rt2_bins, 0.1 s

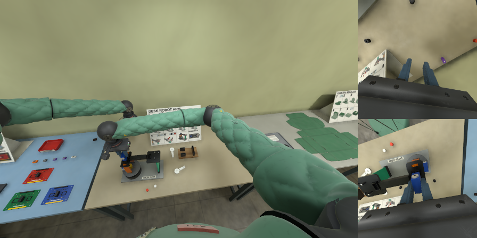R 537 250 228, 1 0 -100, 3 100 0, 19. L 814 247 146, 0 -1 -100, 75 66 0, 30. Base. Camera 150 -6 842, 71 -10 -69, -14 -99 0

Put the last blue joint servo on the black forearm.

0 128 128 127 128 130 126 254 128 128 128 128 128 128 185 128 128 128
